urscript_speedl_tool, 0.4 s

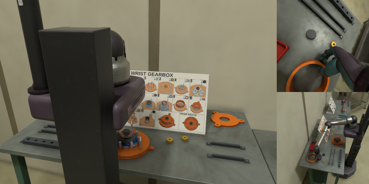R -419 550 1173, 12 88 47, -22 48 -85, 24, tips 15 27 125, 24 66 125, 7 66 125, -10 40 66, -21 39 60. Base. Camera 586, -1 36 93, 100 1 0

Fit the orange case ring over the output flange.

speedl(in_tool([0.000, 0.001, 0.004, 0.00, 0.00, 0.00]), a=5)
rq_move(197)
set_thumb([0.000, 0.006, 0.001])
set_index([0.000, -0.006, 0.000])
set_middle([0.000, -0.005, 0.000])
set_ring([0.000, 0.000, 0.000])
set_little([0.000, 0.000, 0.000])
set_base([0.000, 0.000, 0.000])
